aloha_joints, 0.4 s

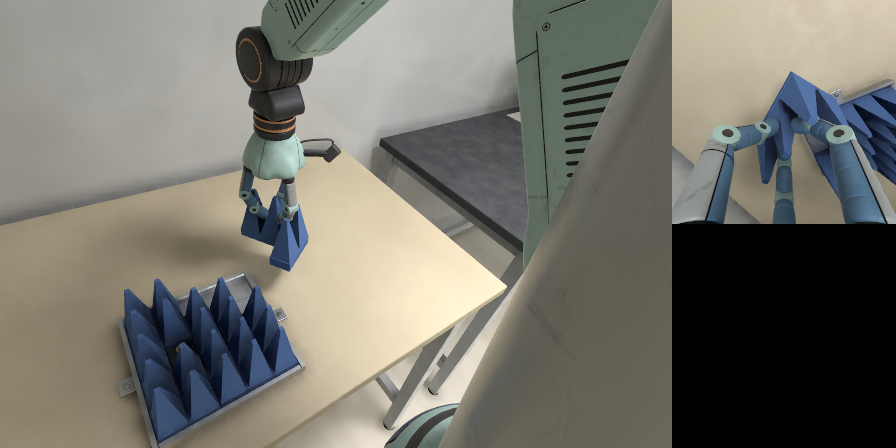R joints -18 17 109 -4 47 -116, 416 138 142, -1 -1 -100, -73 69 0, 17, tips 0 -15 145, 15 9 146, -14 9 145. Torso joints 274. Base. Camera -44 269 538, 66 -37 -65, -38 -92 13
[-0.320, 0.297, 1.905, -0.070, 0.824, -2.019, 0.12, 0.000, -0.015, 0.145, 0.015, 0.009, 0.146, -0.014, 0.009, 0.145, 0.274, 0.000, 0.000, 0.000]

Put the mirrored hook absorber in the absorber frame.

[-0.481, 0.303, 1.907, -0.099, 0.834, -2.429, 0.01, 0.000, -0.001, 0.138, -0.008, -0.003, 0.132, 0.006, -0.002, 0.133, 0.274, 0.000, 0.000, 0.000]
